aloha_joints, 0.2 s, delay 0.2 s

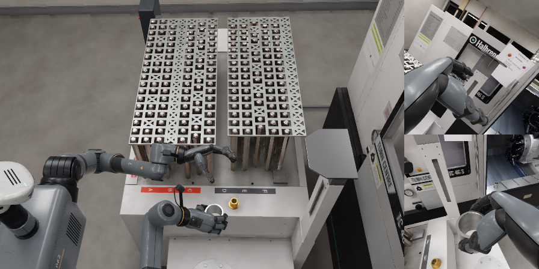R joints 63 17 -74 101 12 -85 140, 559 180 658, 33 56 -76, 85 -52 -2, 59, tips 17 10 124, 27 84 125, 6 87 125, -16 81 121. L joints -4 38 0 132 8 -36 105, 586 276 806, 72 -66 -21, -69 -69 -20, 90, tips 17 6 124, 28 -99 125, 6 -103 125, -17 -100 121. Torso joints 943. Camera 596 -393 1944, -6 58 -81, 100 4 -5
[-0.078, 0.671, 0.001, 2.299, 0.145, -0.626, 1.832, 0.94, 0.017, 0.006, 0.124, 0.028, -0.099, 0.125, 0.006, -0.103, 0.125, -0.017, -0.100, 0.121, 1.096, 0.298, -1.289, 1.761, 0.214, -1.492, 2.437, 0.61, 0.017, 0.010, 0.124, 0.027, 0.084, 0.125, 0.006, 0.087, 0.125, -0.016, 0.081, 0.121, 0.943]

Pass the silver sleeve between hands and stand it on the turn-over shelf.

[-0.177, 0.481, -0.176, 2.442, -0.134, -0.683, 1.837, 0.94, 0.017, 0.007, 0.123, 0.029, -0.100, 0.124, 0.006, -0.100, 0.124, -0.018, -0.100, 0.121, 1.188, 0.388, -1.105, 1.838, 0.375, -1.574, 2.301, 0.46, 0.019, 0.030, 0.122, 0.026, 0.072, 0.124, 0.006, 0.081, 0.124, -0.016, 0.079, 0.121, 0.943]
